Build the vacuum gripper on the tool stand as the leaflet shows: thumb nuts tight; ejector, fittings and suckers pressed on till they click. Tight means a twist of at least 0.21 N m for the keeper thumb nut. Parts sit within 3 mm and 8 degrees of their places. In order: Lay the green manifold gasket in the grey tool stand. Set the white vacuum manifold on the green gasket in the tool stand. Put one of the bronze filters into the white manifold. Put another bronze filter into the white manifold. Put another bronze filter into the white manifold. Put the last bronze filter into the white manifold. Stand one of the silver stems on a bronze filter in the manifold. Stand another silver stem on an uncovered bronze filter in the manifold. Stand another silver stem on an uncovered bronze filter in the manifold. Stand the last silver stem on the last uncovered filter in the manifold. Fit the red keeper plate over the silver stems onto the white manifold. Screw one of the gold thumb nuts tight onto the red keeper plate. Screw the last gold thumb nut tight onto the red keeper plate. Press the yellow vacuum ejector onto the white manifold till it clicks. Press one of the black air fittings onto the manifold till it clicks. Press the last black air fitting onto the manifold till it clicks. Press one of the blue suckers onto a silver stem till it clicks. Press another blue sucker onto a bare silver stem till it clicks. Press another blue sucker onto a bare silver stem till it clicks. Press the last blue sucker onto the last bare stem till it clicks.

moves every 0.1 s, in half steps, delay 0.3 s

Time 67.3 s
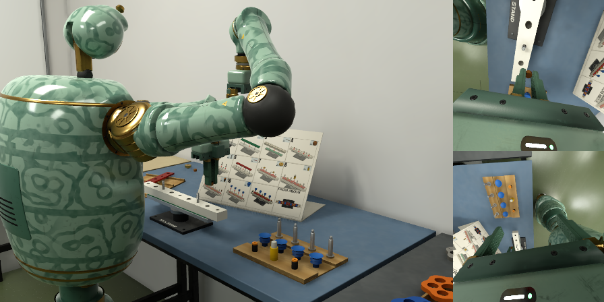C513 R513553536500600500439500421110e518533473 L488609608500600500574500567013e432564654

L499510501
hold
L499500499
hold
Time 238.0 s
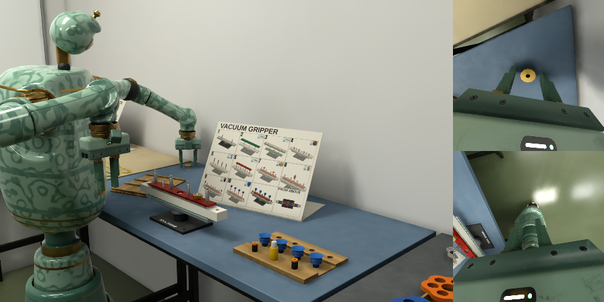C513 R427592548500600500429500429028e375548499 L457645796500600500599500515035e397555774

hold
L499478496
L502454488501498498500
L505438470500490500500
L507432452497482501500
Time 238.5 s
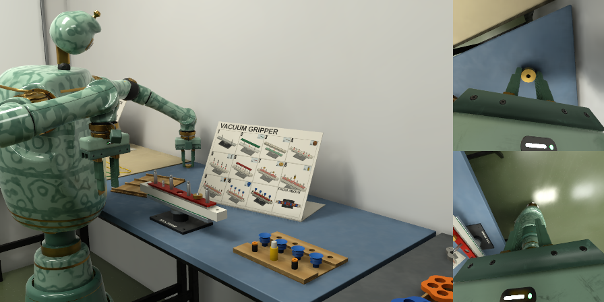C513 R427592548500600500429500429028e375548499 L457645796499600500599501515028e397555774

L509426438498478499500
L512424430500476500500
L512428424499474502500
L510436415497474501500
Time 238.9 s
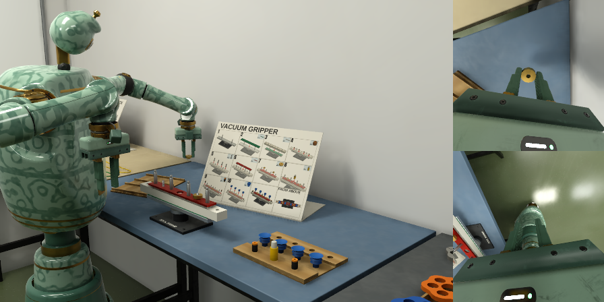C513 R427592548500600500429500429028e375548499 L459631788500600500597500524028e392550775

L508448408497474501500
L508460402499474502500
L506474397499474502500
L505484392498476499500
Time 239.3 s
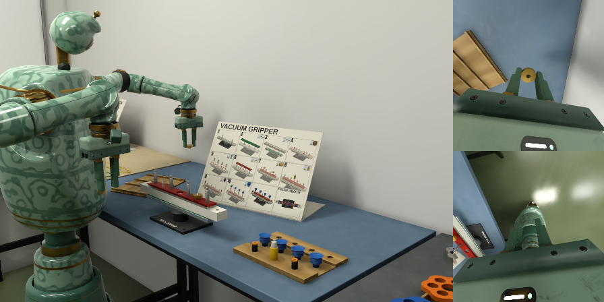C513 R427592548500600500429500429028e375548499 L461615771501600500591499542028e389547775

L505488392498476499500
L505488392499476502500
L505488392499476502500e558524489
L504488394500476500500
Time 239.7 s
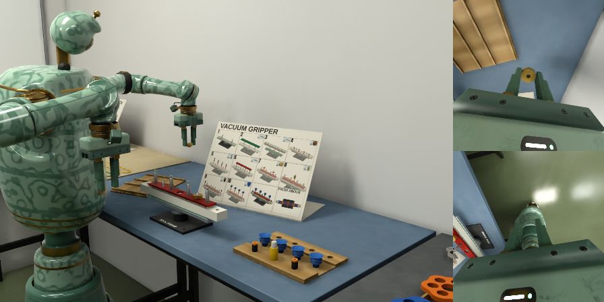C513 R427592548500600500429500429028e375548499 L462610748501600500581499559028e393548775

L504488394498476499500
L504490394498476499500
L504488394500476500500
L504488394500476500500
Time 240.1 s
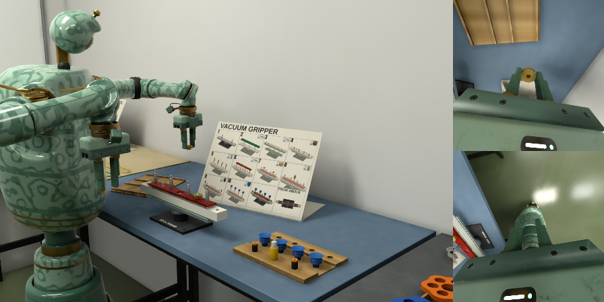C513 R427592548500600500429500429028e375548499 L463607724500600501568499573028e405554772

L502488396497476501500
L497488396498474499500e579494443
L492492394498474499500
L487494395498476499500
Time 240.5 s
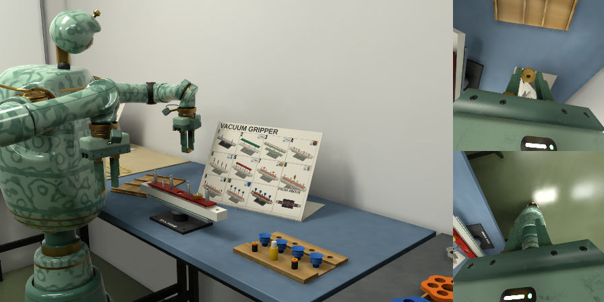C513 R427592548500600500429500429028e375548499 L464605701500600501554499584028e423558764

L480496397500476500500
L473498399500476500500
L467500399498476499500
L467502401498474499500
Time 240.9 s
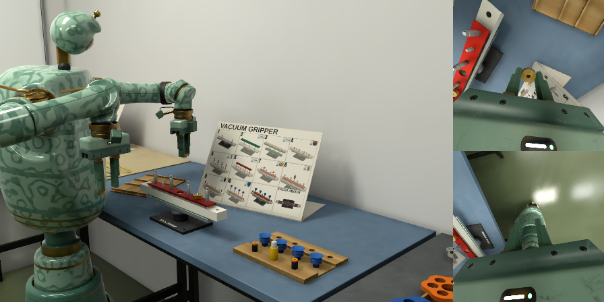C513 R427592548500600500429500429028e375548499 L462603678500600501537499593028e440557750

L467508406497476501500e541498412
L470514417497480501500e531510424
L480526450498486499500
L492532480
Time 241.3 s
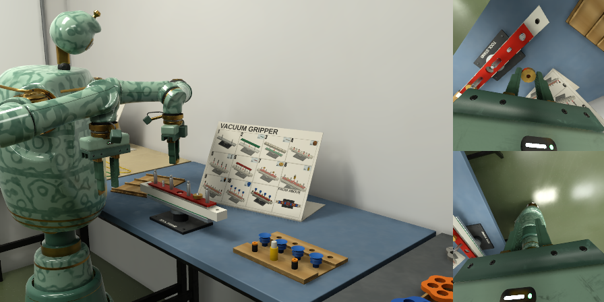C513 R427592548500600500429500429028e375548499 L455604656501600501519498598028e453553731

L497524495
L500510500
L500502500
hold
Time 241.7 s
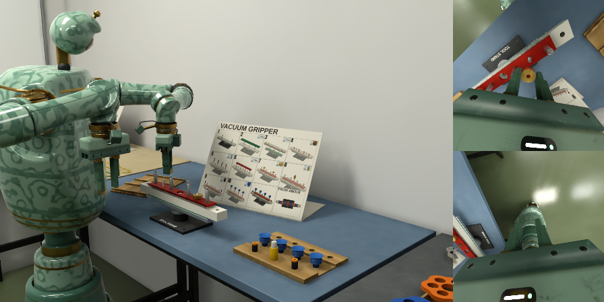C513 R427592548500600500429500429028e375548499 L451610646500600501511499599028e457556719

hold
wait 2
Le500492500
Le502468501
Le503450499
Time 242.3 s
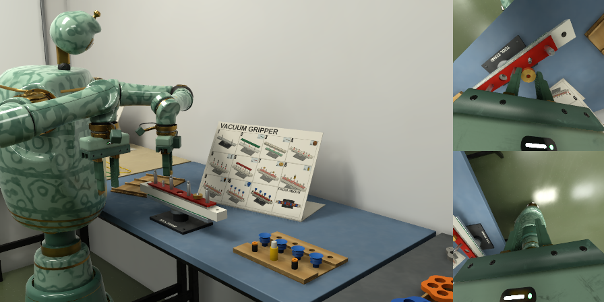C513 R427592548500600500429500429028e375548499 L451610646500600500511500599028e457557719

Le501446496
Le501460498
hold
hold
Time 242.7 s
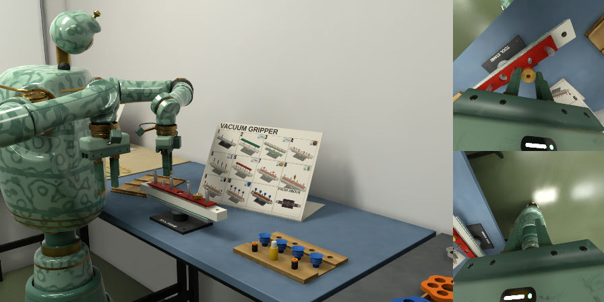C513 R427592548500600500429500429028e375548499 L451610646501600501511499599028e457551719

hold
hold
L487504500498500499500
L477510501
L478514503498500499500
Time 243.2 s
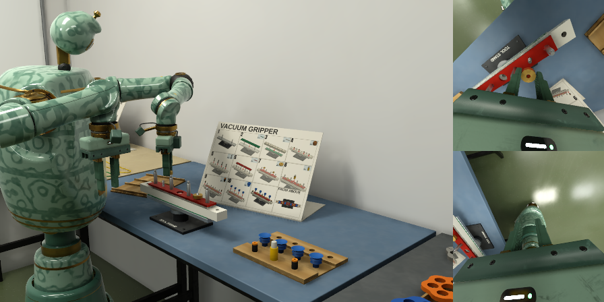C513 R427592548500600500429500429028e375548499 L451610646500600501511499599028e457546718

L485514501
L491514501
L496514501
L500508500
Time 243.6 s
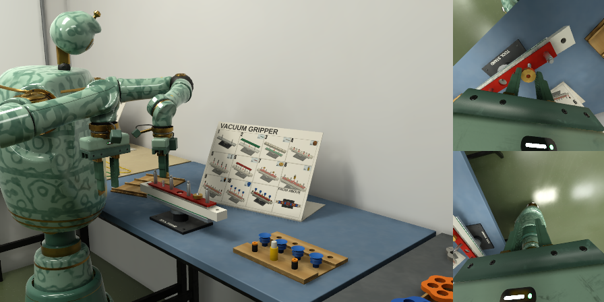C513 R427592548500600500429500429028e375548499 L448612646501600499511501599028e457547719

L500502500
hold
hold
hold
